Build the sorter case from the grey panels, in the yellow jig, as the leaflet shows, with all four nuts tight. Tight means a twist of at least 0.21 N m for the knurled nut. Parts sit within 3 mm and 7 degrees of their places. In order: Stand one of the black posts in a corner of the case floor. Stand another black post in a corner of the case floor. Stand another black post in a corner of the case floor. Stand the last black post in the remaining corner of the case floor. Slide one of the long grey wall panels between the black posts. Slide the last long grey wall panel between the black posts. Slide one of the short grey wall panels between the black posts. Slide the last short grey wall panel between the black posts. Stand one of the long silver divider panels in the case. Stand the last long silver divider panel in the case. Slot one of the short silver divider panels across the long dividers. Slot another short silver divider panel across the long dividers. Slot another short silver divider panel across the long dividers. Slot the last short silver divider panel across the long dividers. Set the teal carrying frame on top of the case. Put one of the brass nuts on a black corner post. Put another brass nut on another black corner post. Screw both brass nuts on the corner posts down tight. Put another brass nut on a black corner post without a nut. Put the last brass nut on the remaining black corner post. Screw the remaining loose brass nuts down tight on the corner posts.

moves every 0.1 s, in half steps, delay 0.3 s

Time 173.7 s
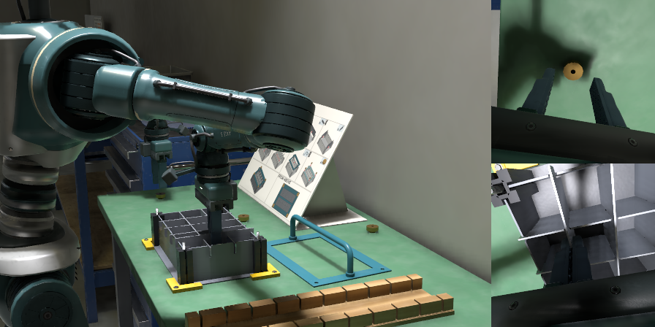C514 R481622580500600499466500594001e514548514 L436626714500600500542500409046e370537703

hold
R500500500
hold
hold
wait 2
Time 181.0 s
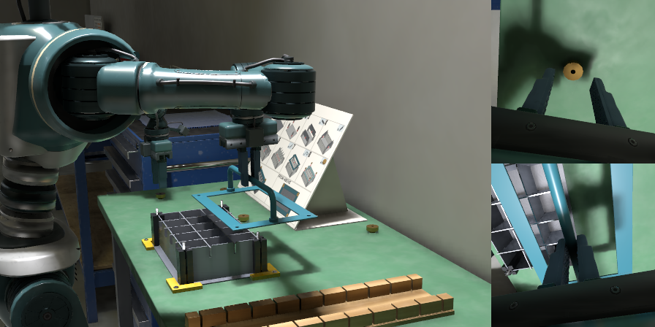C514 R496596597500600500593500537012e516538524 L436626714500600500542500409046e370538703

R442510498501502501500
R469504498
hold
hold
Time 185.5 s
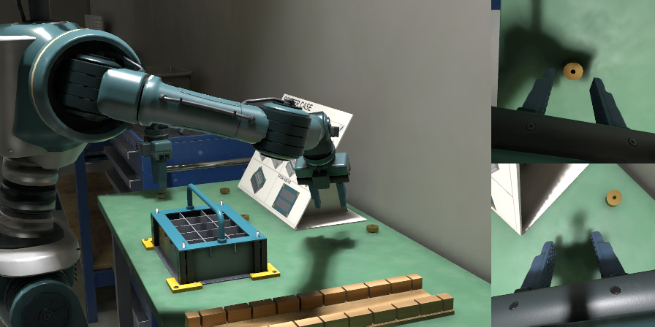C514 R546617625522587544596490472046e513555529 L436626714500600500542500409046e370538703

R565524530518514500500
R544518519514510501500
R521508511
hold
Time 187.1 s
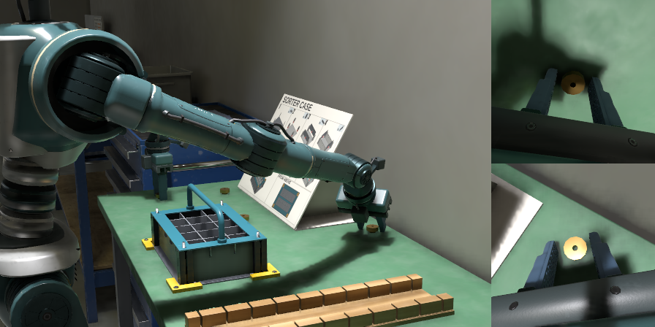C514 R569634636528577557590500456041e504567553 L436634714500600500542500409041e373540703

hold
hold
hold
hold
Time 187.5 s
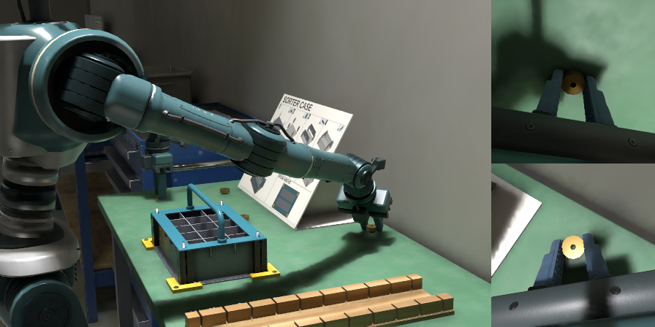C514 R569634636528577557590500456025e504567553 L436634714500600500542500409026e373540703

hold
R500484500 L500484500
R499470499499498499500 L502470496
R484460482497490500500 L503460473
R461462465494484503500 L507458445500498500500
R446468449493476504500 L512464417500496500500
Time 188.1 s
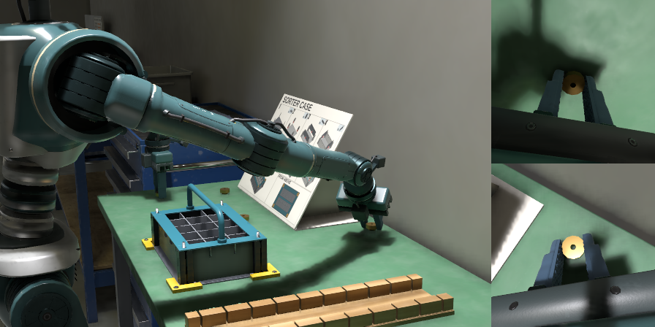C514 R569632636529577557590500456025e504567552 L436632714500600500542500409025e373540703

R435478443493470504500 L512474400500494500500
R432486440493468504500 L511478393500494500500e517490504
R431486438494468503500 L512478390499494501500
R432482440496468504500 L513476394499494501500
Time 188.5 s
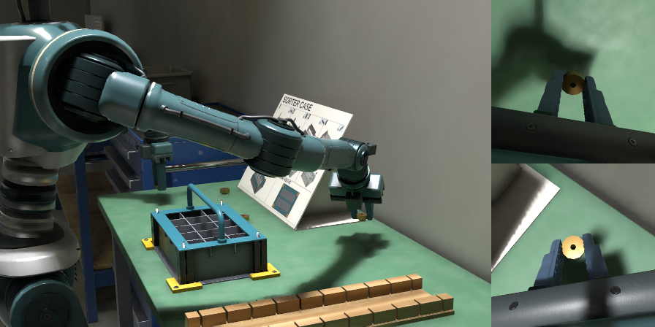C514 R560624627520580557595499469025e510563537 L438624700500600501544501410025e370538703

R431480441496468504500 L513476394499494501500
R431478441498468504500 L511476393499494499500
R430476440498468504500 L511476393499496499500
R432476440500468503500 L513476394499496501500e581496497
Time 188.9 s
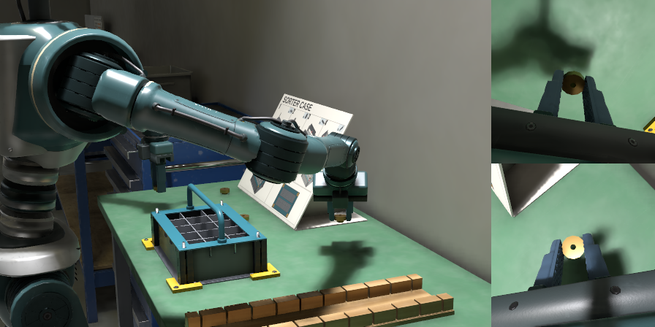C514 R546620614505582557600500491025e511561518 L441619677500600501548501412025e376537704

R431478441501466501500e486480437 L513476392499494501500
R431480441503466503500 L513476392500494500500
R431478441503468503500 L511476393500494500500
R431478441504468502500 L511476396499494501500
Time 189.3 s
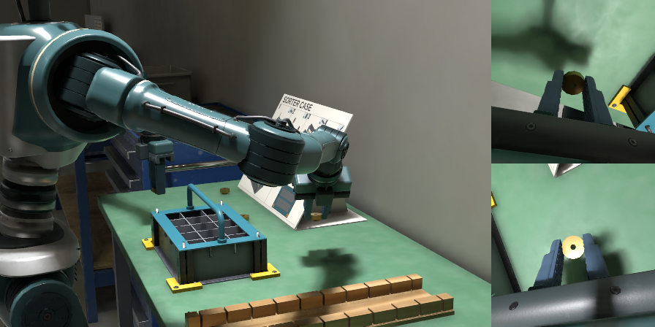C514 R533616603493583556599501512025e508558503 L443614656500600500551500414025e390537704

R430478440507468502500 L513478397499494501500
R431478441508468503500 L509482414
R434478444508470503500 L506486438499496499500
R444480456507474502500 L503492468
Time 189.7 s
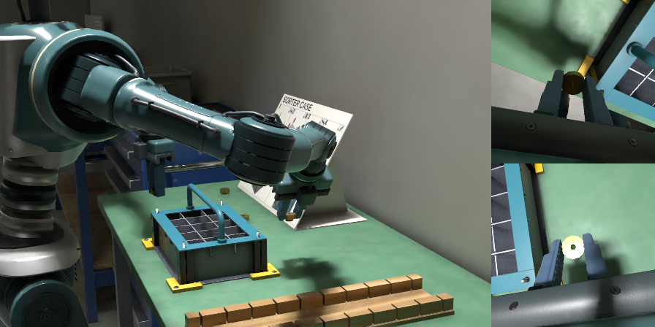C514 R516611588477581554593501538025e504554490 L446609631500600501555501416025e413538698

R461486468504482502500
R481492485501490501500
R493498495501496501500
L500500500
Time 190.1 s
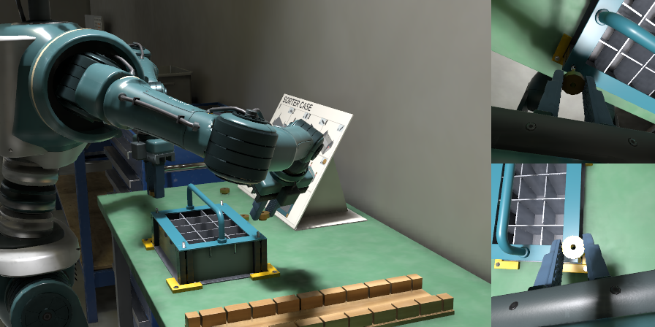C514 R503606577465577553583500555025e498551479 L447606619500600501557500418025e427539690

hold
R500502500 L500502500
R500516500 L500516500
R499532499 L500530500
R501532499 L501530501e502514496
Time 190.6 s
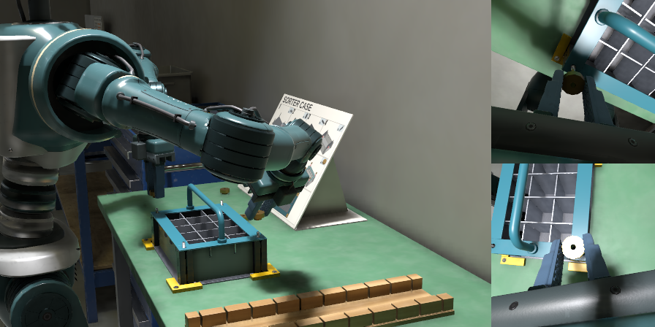C514 R502605576463577552582500558025e497550477 L447606619500600500557500418025e427539690

R501524499 L501524501e501506499
R500520500 L500520500
R500516500 L499516499
R500508500 L500508500
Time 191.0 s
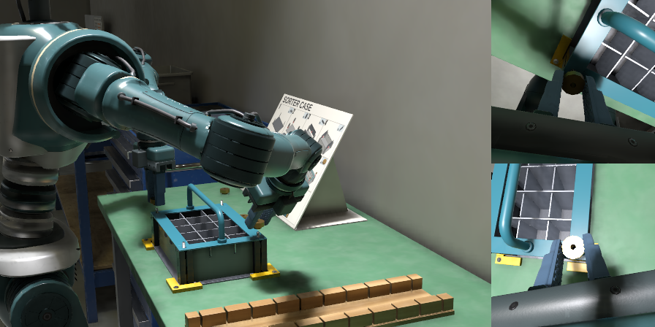C514 R501610576463577552582500558025e497552478 L447610619500600500557500418025e427542690

hold
hold
R500504500499500501513
hold
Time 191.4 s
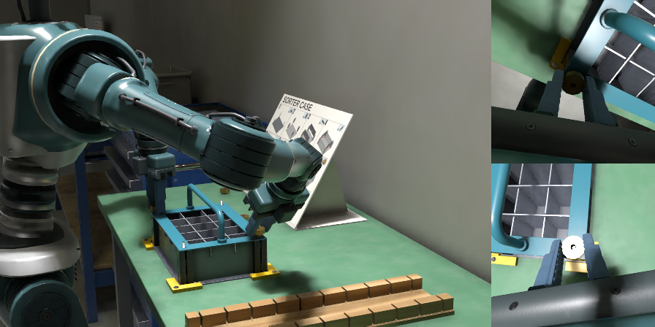C514 R501614576463577553582500558025e497553478 L447614619500600500557500418025e427544690

hold
hold
R500500500495500494500
R500502500482500486500
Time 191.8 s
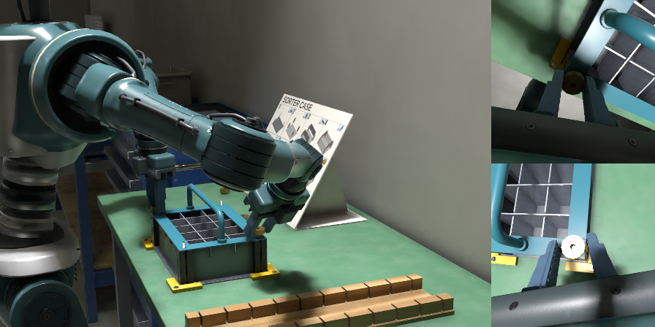C514 R501614576462577552582501558035e497553479 L447614619500600500557500418025e427544690

R500504500473500482500
R501504499468500480500
R503502497469500477500e525492534
R503502497469500477500
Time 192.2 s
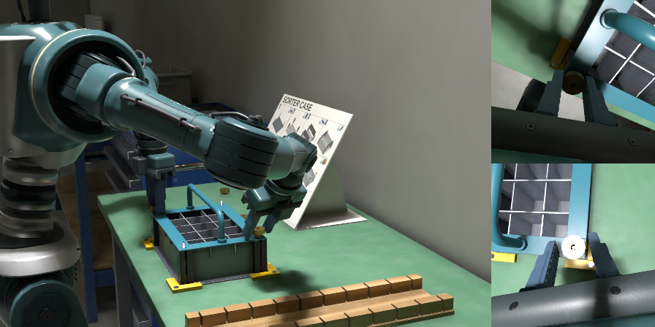C514 R501614576466581547582500558038e498553480 L447614619500600500557500418025e427544690

R501502499470502479500
R500502497470500479500
R500500497468500480500
R501500499468500480500
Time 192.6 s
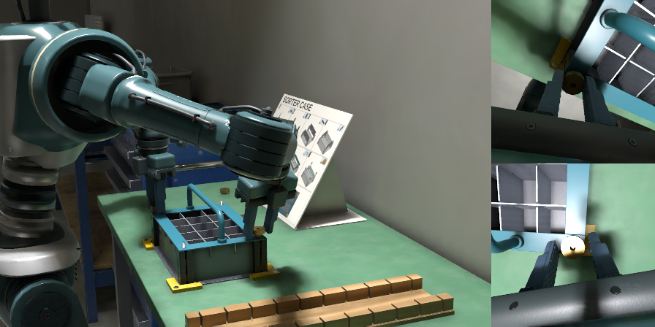C514 R502615575483596524582500558038e503552487 L447614619500600500557500418025e427544690

R501500499478500485500
R501500499490500492500
hold
hold
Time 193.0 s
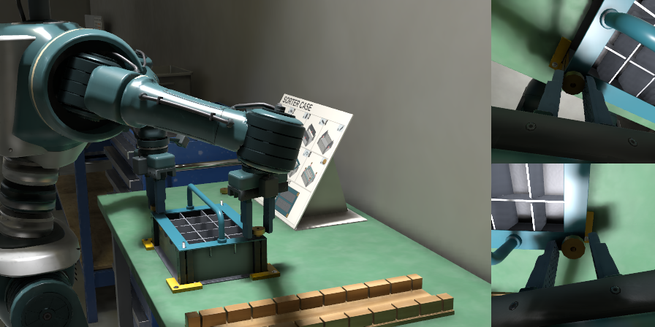C514 R502615575498600502582501558038e508552498 L447614619500600500557500418025e427544690

R500500500500530500462 L500502500500546500500
R500500500500562500500 L500502500500590500500
R499500499500574500500 L500502500500606500500e510472496
R500500500500574500500 L500502500501608499500
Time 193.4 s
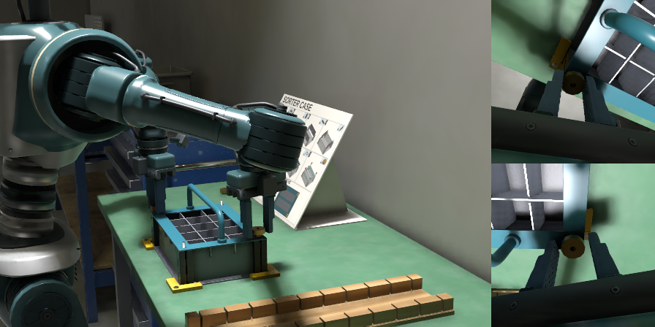C514 R502615575500600500583500555038e509553500 L447614619500600500553500415025e427544690

R500500500501574501500 L500502500501608499500
R500500500501574501500 L500502500500606500500
R500500500500574500500e500502500 L500502500500608500500e512474492
R500500500500574500500 L500502500500608500500
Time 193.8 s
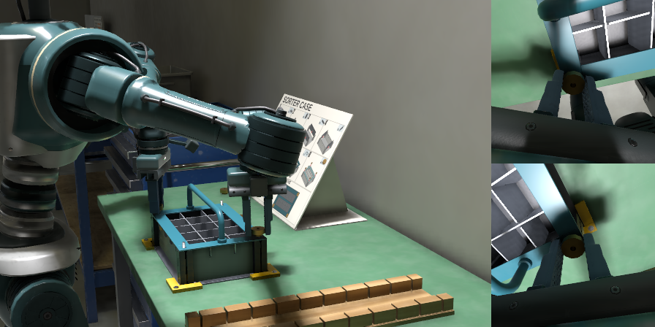C514 R502615575500600499600500503027e509554500 L447614619500600501477501403025e429539689

R500500500500574500500 L500502500500608500500
R500500500500574500500 L500502500500608500500
R500500500500574500500 L500502500501608499500e510474491
R500500500500576500500 L500502500501608499500
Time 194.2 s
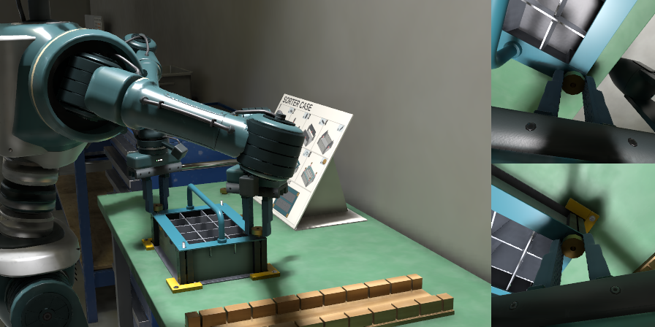C514 R502615575500600500586500450027e508555500 L447614619500600500413500450025e431533687

R500500500500576500500 L500502500500608500500
R500500500500574500500 L500502500500608500500e509474489
R500500500500574500500 L500502500500608500500
R500500500500574500500 L500502500500608500500
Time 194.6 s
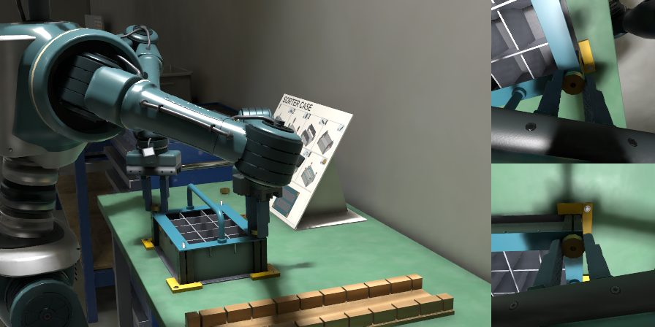C514 R502615575500600500552500415027e507558500 L447615619501600500402501519025e433528686

R500500500500574500500 L500502500501608499500
R500500500500574500500 L500502500501608499500
R500500500500574500500 L500502500500608500500e509476484
R500500500500574500500e499504499 L500502500500608500500
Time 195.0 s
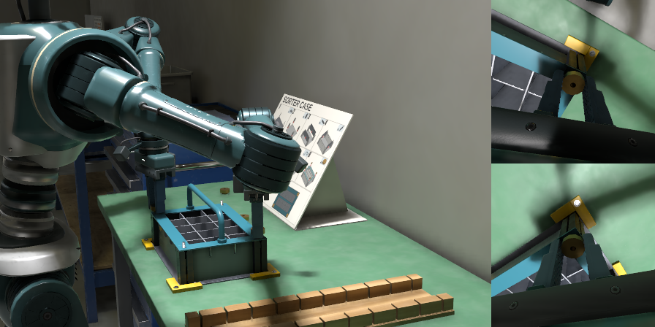C514 R502615575500600499492499400027e507560500 L447615619500600500455500589025e434523684

R500500500501574501500 L500502500500608500500
R500500500500574500500 L500502500500608500500
R500500500500574500500 L500502500501608499500
R500500500500562500510 L500502500501594499512e509482484
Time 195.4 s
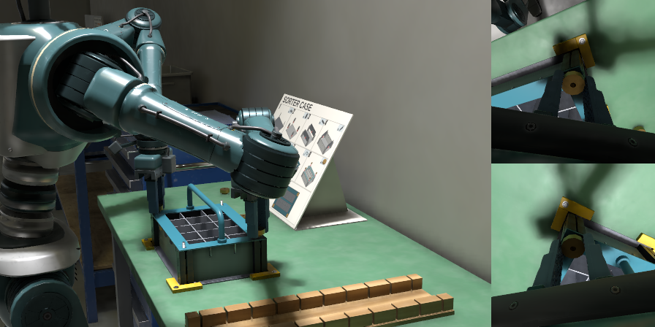C514 R502615575500600499440499420027e506562500 L447615619500600500534500594025e436518681

R500500500500500500500 L500502500500522500500
R500500500500434500500 L500502500500446500500
R500500500500404500500 L500500500500412500500
R500500500500398500500 L500500500500404500500e495516510
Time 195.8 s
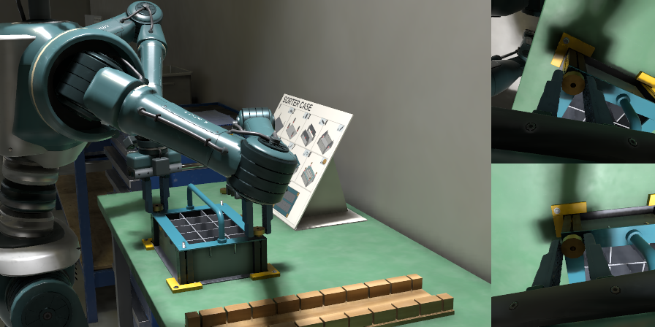C514 R502615575500600499411499454028e505564500 L447615619500600500585500553027e437514678

R500500500500398500500 L501500499500404500500
R500500500500396500500 L500500500500402500500
R500500500500398500500 L500500500500404500500
R500500500500398500500e507482499 L500500500500404500500e495516510
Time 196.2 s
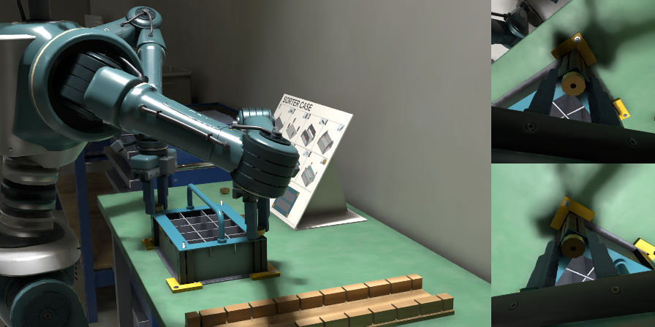C514 R502615575500600499462499408037e506562500 L447615619500600500537500593037e437517680

R500500500500398500500 L500500500500404500500
R500500500500398500500 L500500500500404500500
R500500500500398500500 L500500500500404500500
R500500500500398500500 L500500500500404500500
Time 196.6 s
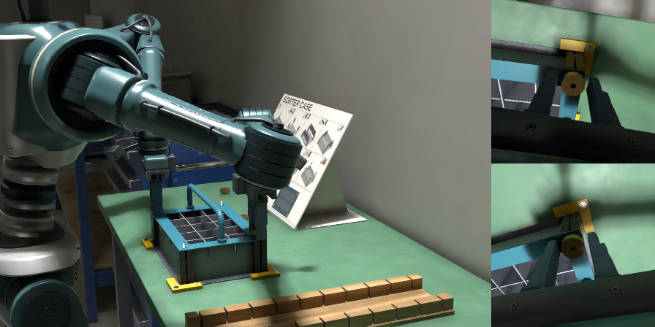C514 R502615575500600499537499407037e507559500 L447615619500600500466500594037e435522682

R500498500500396500500 L500500500500402500500e494518508
R500500500500398500500 L500500500500404500500
R500500500500398500500 L500502500500404500500
R500500500500398500500 L500500500500404500500e494518505
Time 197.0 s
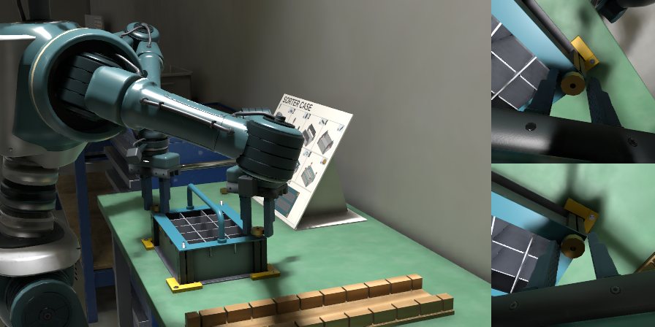C514 R502615575500600499591500460037e508556500 L447615619500600500412500548037e434527685

R500500500500398500500e506482500 L500500500500404500500
R500500500500398500500 L500500500501404499500
R500500500500396500500 L500500500501404499500
R500500500500398500500 L500500500500404500500
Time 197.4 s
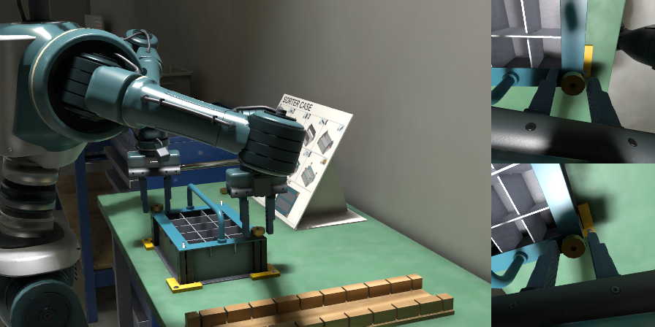C514 R502615575500600499597500526037e509554500 L447615619500600500401500486037e432531686

R500500500500398500500 L500500500499404499500
R500500500500398500500 L500500500499404499500e491518505
R500500500500398500500 L500500500500404500500
R500500500500398500500 L500500500500404500500
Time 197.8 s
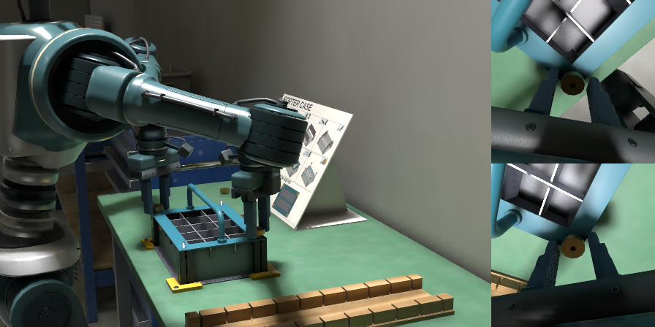C514 R502615575500600500552500586037e510551500 L447615619500600501435501424037e431536688

R500500500500398500500 L500502500500404500500
R500500500499412499463 L500500500500418500463e496516501
R500500500499482499500 L500500500500484500500
R500500500500560500500e500502500 L500500500500556500500
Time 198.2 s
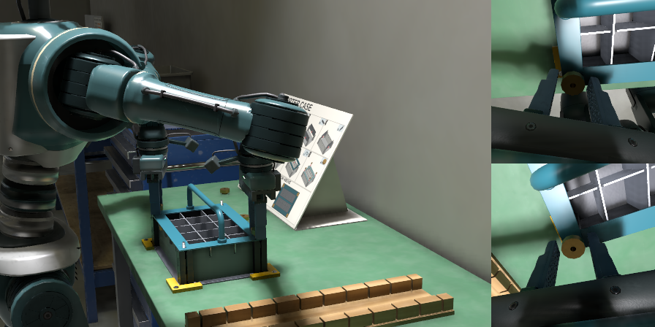C514 R502615575500600500476500597037e510549500 L447615619500600501502501400037e429540689

R500500500501596501500 L500500500500590500500
R500500500500602500500 L500500500500596500500
R500500500500604500500 L500500500500596500500e510472493
R500500500500604500500 L500500500500598500500
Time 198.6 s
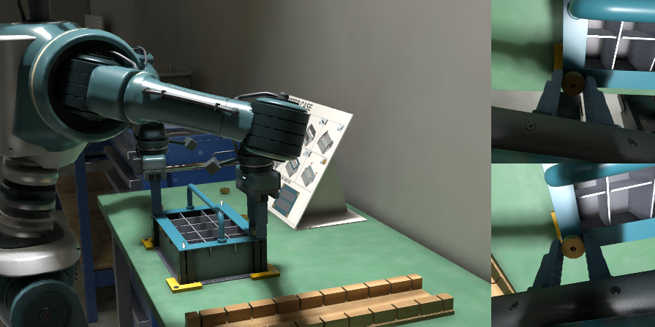C514 R502615575500600500463500593027e510549501 L447615619500600501516501401027e428541689

R500500500500602500500 L500500500500598500500
R500500500500602500500 L500500500500596500500
R500500500500602500500e499506499 L500500500500596500500
R500500500500602500500 L500500500500596500500e509474492
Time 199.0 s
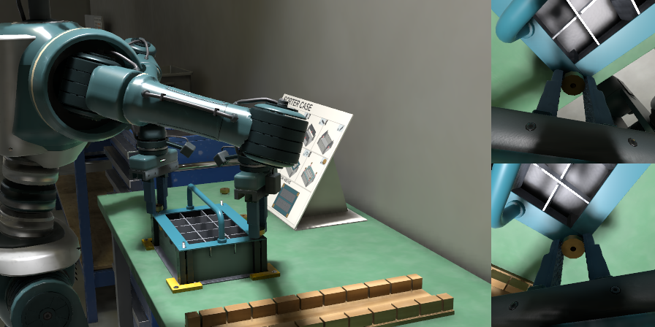C514 R502615575500600499547501588026e510551501 L447615619500600500438500421027e430536688

R500500500500602500500 L500500500501596499500
R500500500500604500500 L500500500501596499500
R500500500500604500500 L500500500500596500500
R500500500500602500500 L500500500500596500500e508476490
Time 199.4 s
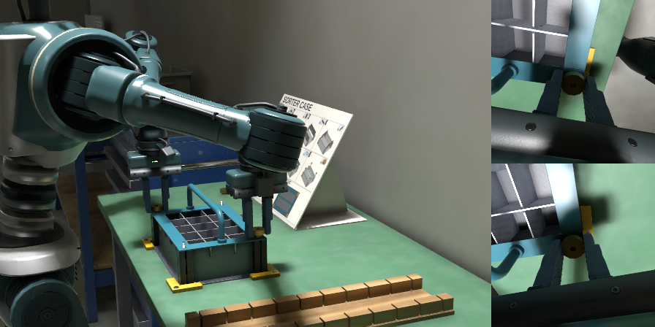C514 R502615575500600499592501540026e509553500 L447615619500600500404500473027e432532687

R500500500500602500500 L500500500500598500500
R499500499501602499500 L500502500500598500500
R499500499500604500500 L500502500500596500500
R499500499500602500500e497508500 L500502500500594500500e509478486
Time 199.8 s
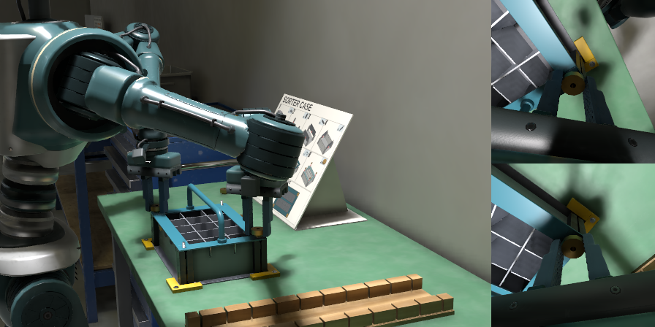C514 R502615575499600499590500456026e508556500 L447615619501600500414500551027e433527685

R500500500500602500500 L500502500500596500500
R500500500500602500500 L500502500500598500500
R500500500500604500500 L500502500501598499500
R500500500500604500500 L500502500501596499500
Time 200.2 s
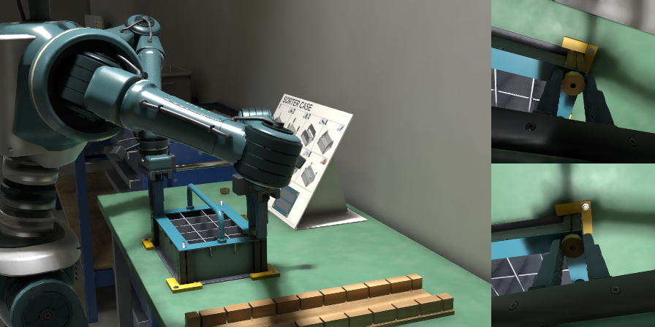C514 R502615575500600500533500406025e507558500 L447615619500600500470500595027e435522683

R501500499500602500500 L500502500500596500500e508476485
R501500499500602500500e497508500 L500502500501596501500
R501500499500602500500 L500502500501596501500
R501500499500596500500 L500502500500590500500
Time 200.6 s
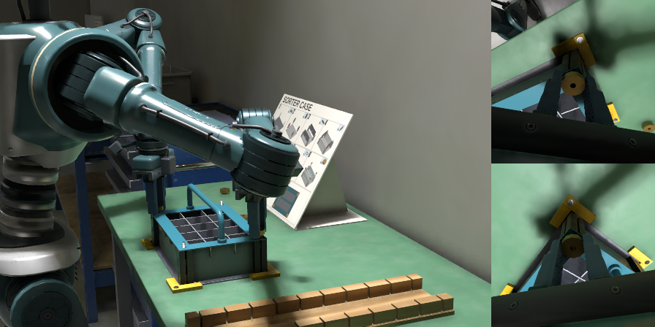C514 R502615575500600500466499406025e506561500 L448615619501600500533500594027e436518680

R501500499500560500500 L500502500500556500500
R500500497500522500500 L500502500500520500500
hold
hold
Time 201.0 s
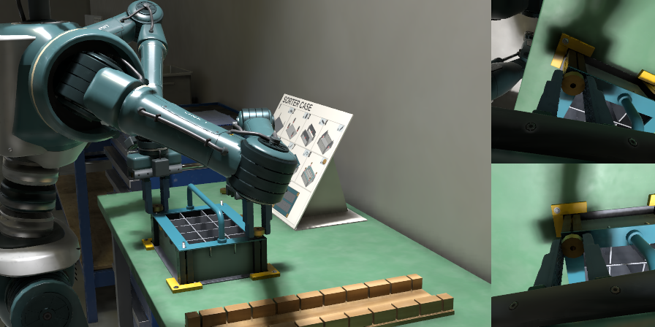C514 R502615575500600500409499459025e505564500 L447615619500600500589500546027e438514677

R500500497500456500512 L500502500500460500510
R500500497500414500500 L500502500500418500500
R501500499500398500500 L500502500500404500500
R500500500500396500500 L501500499500404500500e497514508
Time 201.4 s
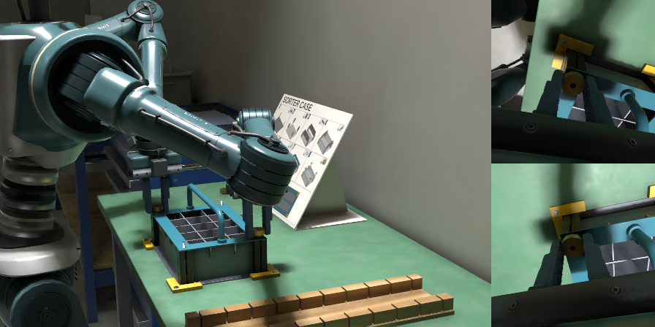C514 R502615575500600500409500459025e505564500 L447615619500600500589500546027e438513677

R500500500500398500500 L501498499500404500500
R499500501500398500500 L500498500500404500500
R499500501500398500500e507482502 L499500501500404500500
R500500500500398500500 L500502500500404500500
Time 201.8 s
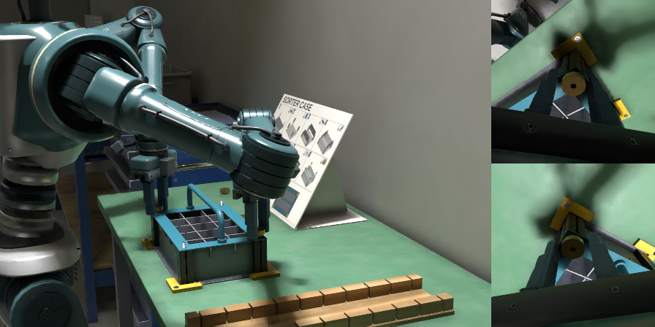C514 R502616575500600500453499412037e506562500 L448615619500600500546500589037e437517679

R501500499500398500500 L500502500500404500500
R500500500500396500500 L500500500500404500500
R500500500500398500500 L500500500500406500500e494518508
R500500500500400500500 L500500500500406500500
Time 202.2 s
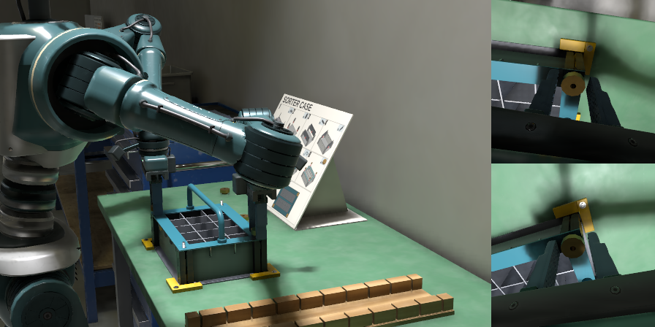C514 R502615575500600499527499404037e507558500 L447615619500600500476500597037e436522682

R500500500500400500500 L500500500500404500500
R500500500500398500500e506482500 L500500500500404500500
R500500500500398500500 L500500500500406500500
R501500501500398500500 L500500500501404499500e495516507
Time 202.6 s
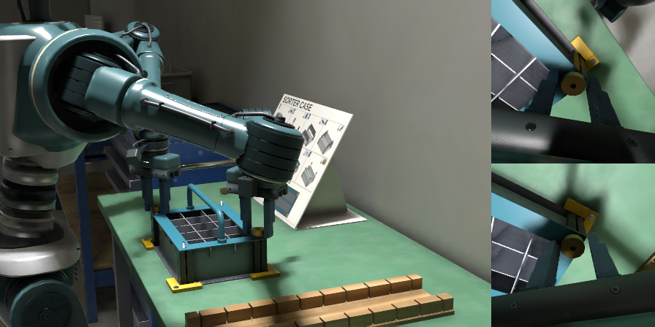C514 R502616575500600499587500450037e508556500 L448615619500600500418500557037e434526684

R500500500500398500500 L500500500500404500500
R500500500500398500500 L500500500499404499500
R500500500500398500500 L500500500500404500500
R500500500500398500500 L500500500500406500500e494516505
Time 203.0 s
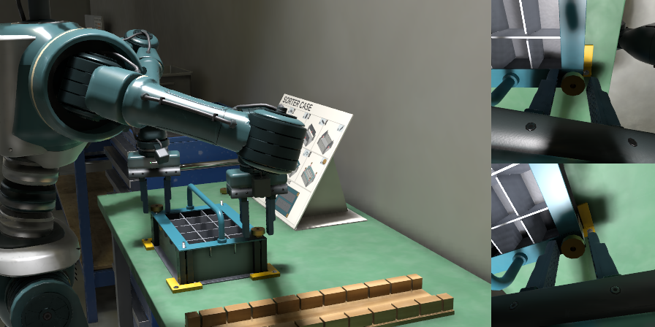C514 R502616575500600499597500525037e509553500 L447615619500600501401500488037e432531686

R500500500500398500500 L500500500500406500500
R500500500500398500500 L500500500500404500500
R500500500500398500500 L500500500500404500500
R500500500500398500500 L500500500500404500500e493522504
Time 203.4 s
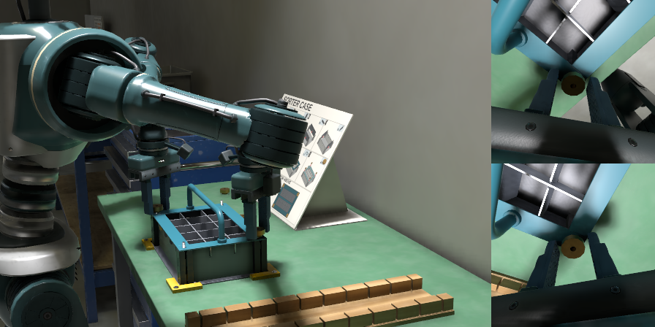C514 R502616575500600500544500590037e509551500 L448615619500600500440500420037e431536688

R500500500500398500500e504486504 L500500500500406500500
R500498500500412500463 L500500500500418500463
R499500501500484500500 L500502500500486500500
R500502500500560500500 L500502500500556500500
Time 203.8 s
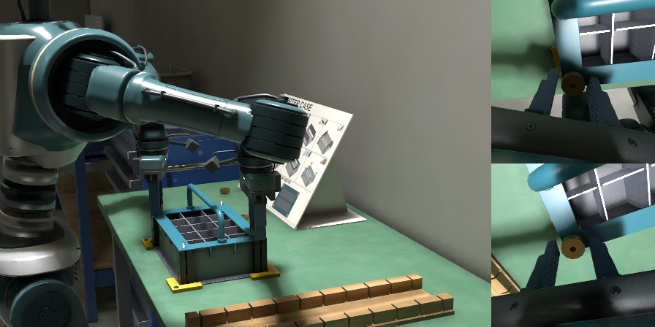C514 R502616575500600500478500598037e510549500 L448615619500600500500500400037e429541689

R500500500500596500500 L500500500500590500500e512474492
R500500500500604500500 L500500500500596500500
R500500500500602500500 L500500500501596499500
R500500500500604500500 L500500500501596499500
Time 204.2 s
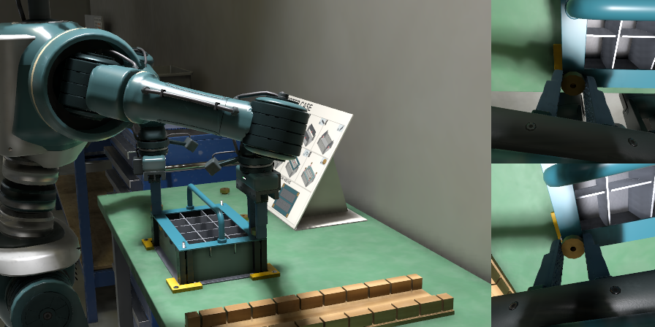C514 R502616575500600500464500593026e510548501 L447615619500600500513500401027e428542689

R500500500500604500500e499506499 L500500500500596500500e510474493
R500500500500602500500 L500500500500596500500
R500500500500602500500 L500500500500598500500
R500500500500602500500 L500500500500596500500
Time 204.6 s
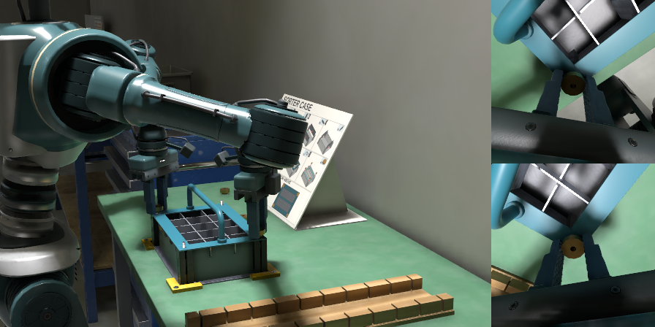C514 R502616575500600500548500588025e510551500 L447615619500600500437501422027e430537688

R500500500501602501500 L500500500500596500500e511476488
R500500500501602501500 L500500500500594500500
R500500500500602500500 L500500500500596500500
R500500500500602500500 L500500500501596499500
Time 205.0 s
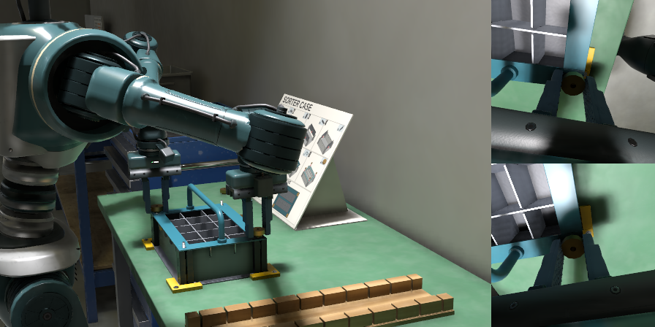C514 R502616575500600499592500538025e509553500 L447615619500600500403500475027e432532687

R500500500500604500500 L500502500501596499500e511476488
R499500499500602500500e499506499 L500502500500596500500
R499500499500602500500 L500502500500596500500
R499502499500602500500 L500502500500594500500
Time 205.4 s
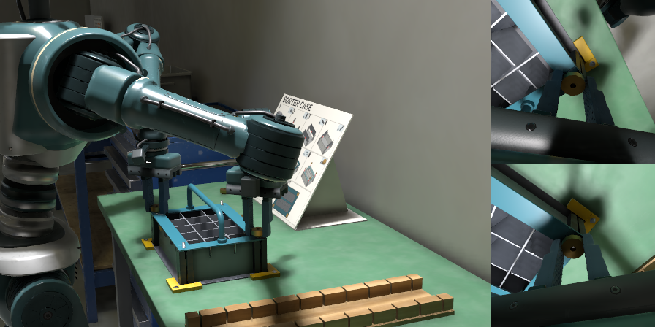C514 R502616575500600499589500454025e508556500 L448615619501600500415500553027e433527685

R499502499500602500500 L500502500500594500500
R499502499500600500500 L500502500500594500500e508478488
R500502500500602500500 L500502500500596500500
R500502500500602500500 L500502500500598500500
